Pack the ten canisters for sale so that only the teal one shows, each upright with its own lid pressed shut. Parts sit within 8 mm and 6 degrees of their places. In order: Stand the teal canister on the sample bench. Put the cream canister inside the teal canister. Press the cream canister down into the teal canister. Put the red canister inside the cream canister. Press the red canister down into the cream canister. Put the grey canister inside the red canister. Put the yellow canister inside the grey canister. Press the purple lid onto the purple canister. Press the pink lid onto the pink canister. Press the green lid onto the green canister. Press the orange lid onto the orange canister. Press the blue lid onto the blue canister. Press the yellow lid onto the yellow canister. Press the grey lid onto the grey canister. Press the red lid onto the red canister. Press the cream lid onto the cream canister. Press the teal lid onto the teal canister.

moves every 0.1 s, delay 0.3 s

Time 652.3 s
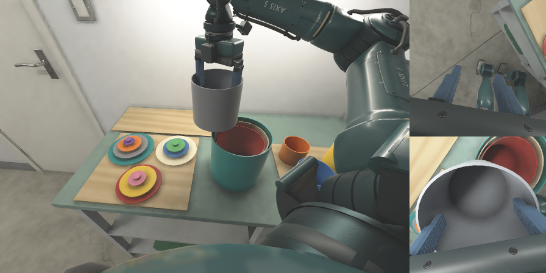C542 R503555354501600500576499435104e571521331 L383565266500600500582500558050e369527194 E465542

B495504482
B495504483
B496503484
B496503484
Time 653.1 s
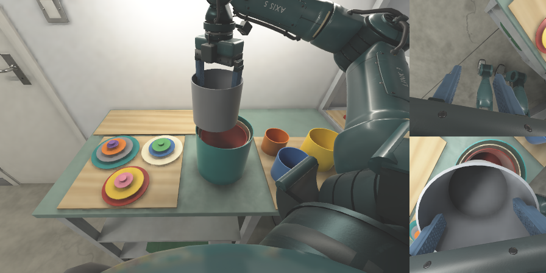C542 R503555354501600500576499435104e571521331 L383565266500600500582500558050e369527194 E465542

B497502490
B498502492
B498502494
B499501495
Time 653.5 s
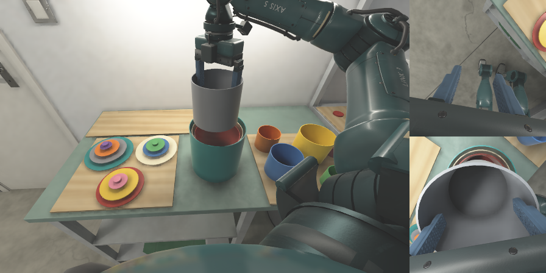C542 R503555354501600500576499435104e571521331 L383565266500600500582500558050e369527194 E465542

B499500497
hold
hold
hold
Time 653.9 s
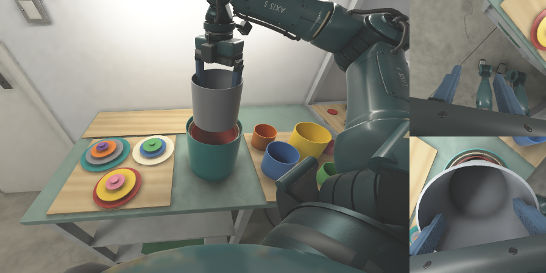C542 R503555354501600500576499435104e571521331 L383565266500600500582500558050e369527194 E465542

R499513501
R498527502
R499536502
R500538502
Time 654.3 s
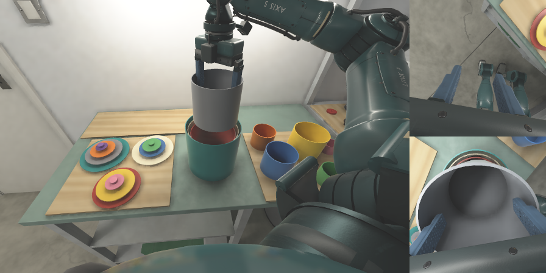C542 R503555355501600500576499435104e571521331 L383565266500600500582500558050e369527194 E465542

R500539501
R500539500
R500539499
R500539499e503509500
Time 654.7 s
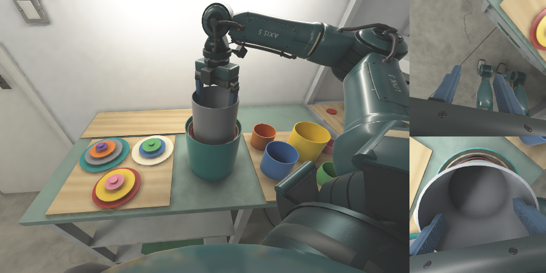C542 R502570355501600500576499435104e572526332 L383565266500600500582500558050e369527194 E465542

R499538499e500507501
R498538500
R498537500
R499535500
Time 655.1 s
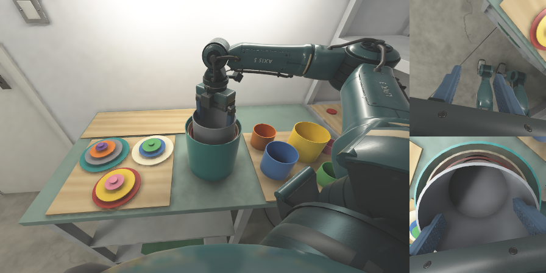C542 R502587355501600500576499435104e573531332 L383565266500600500582500558050e369527194 E465542

R499526499
R500516499
R500507500
hold
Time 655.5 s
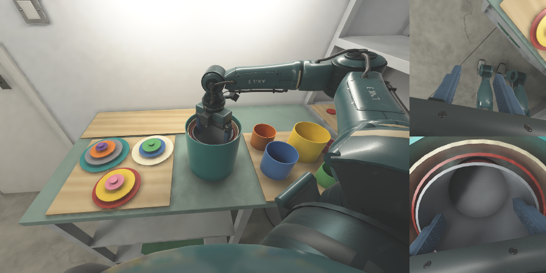C542 R501603355501600500576499435104e572535333 L383565266500600500582500558050e369527194 E465542

hold
R500499500500500500490
R501499499500500500490
R501499499500500500490
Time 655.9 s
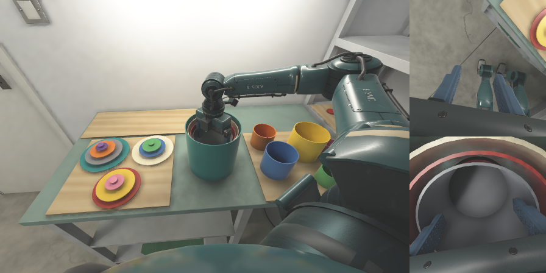C542 R501606355501600500576499435104e572537333 L383565266500600500582500558050e369527194 E465542

hold
hold
hold
hold
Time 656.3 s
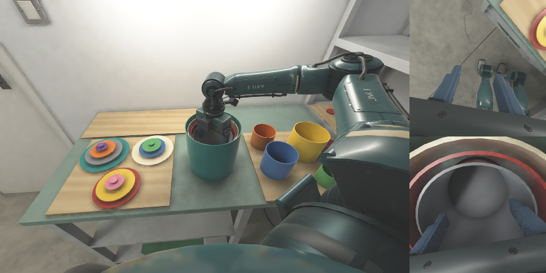C542 R502606355501600500576499435093e572537333 L383565266500600500582500558050e369527194 E465542

R500500500500500500503
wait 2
R500500500500500500496
R500492500
R500477500
R500462500
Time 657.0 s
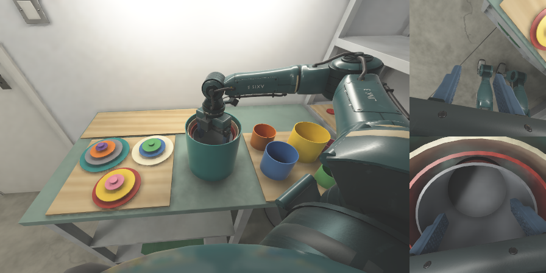C542 R502606355501600500576499435096e572537333 L383565266500600500582500558050e369527194 E465542

R501452501
R503452501e502484497
R505460501
R514473502500502499500
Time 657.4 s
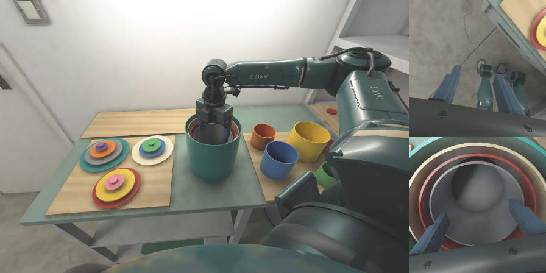C542 R502595355501600500576499435092e573534333 L383565266500600500582500558050e369527194 E465542

R529485505500505500500
R542494506500507500500
R550499505500508500500
R553502504500509500482
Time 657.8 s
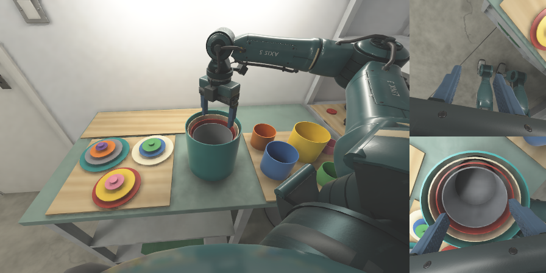C542 R506579356501600500575499434092e575529331 L383565266500600500582500558050e369527194 E465542

R554503505500509500500
R554504506499509499500
R553506506499508499500
R553508506500508500500
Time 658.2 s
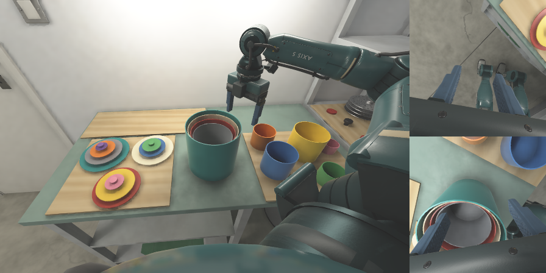C542 R527579358500600500566500425086e590534322 L383565266500600500582500558050e369527194 E465542

R555510507501508500500
R556510507500509499500
R554510506500508499500e513511477
R553511506500508499500e511512479
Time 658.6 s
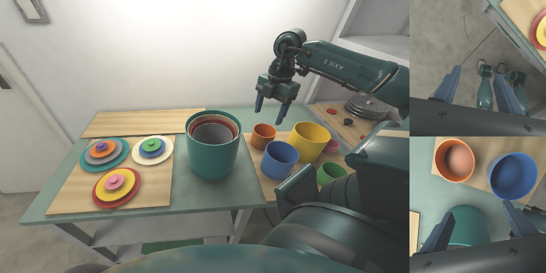C542 R550582361500600499557500418074e601540310 L383565266500600500582500558050e369527194 E465542

R552511506500508500500
R552512506500508500500
R551512506500508500500
R545510505500508499500
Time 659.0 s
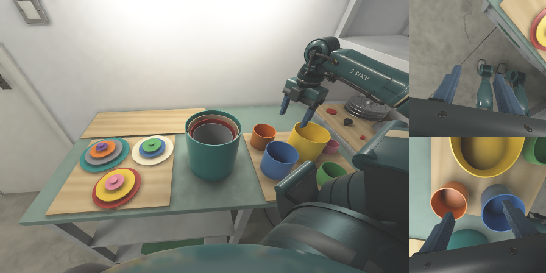C542 R573587364501600499546499411074e607545300 L383565266500600500582500558050e369527194 E465542

R536508505501506499500
R522506504501503499500
R510503502
R502500500500501500500
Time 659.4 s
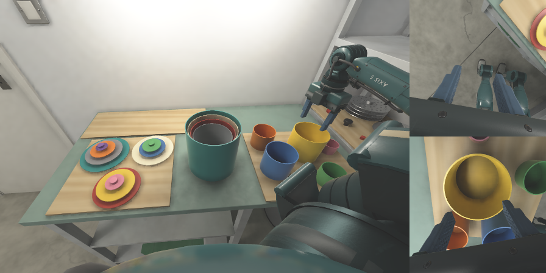C542 R593591366500600499536499407074e610547294 L383565266500600500582500558050e369527194 E465542

Re500503499
R500500500
hold
hold
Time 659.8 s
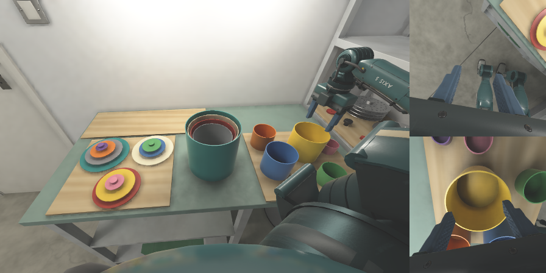C542 R597592367500600499534499406074e610547293 L383565266500600500582500558050e369527194 E465542

R497509499
R496518499
R496525499
R497526500
